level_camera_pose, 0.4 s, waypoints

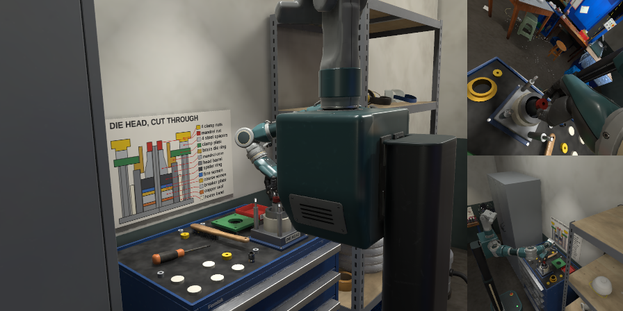R 131 348 1221, 0 100 0, 78 0 -62, 11, tips 15 28 124, 16 65 124, 7 43 72, -10 41 65, -21 39 58. Base. Camera 496, -1 16 99, 100 4 0
R533587555500600500578500438011t500500500i500500500m500500500r500500500l500500500 B500500500

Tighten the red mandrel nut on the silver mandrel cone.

R533587555500600500564500423000t502521493i503480494m500500496r500500496l501500496
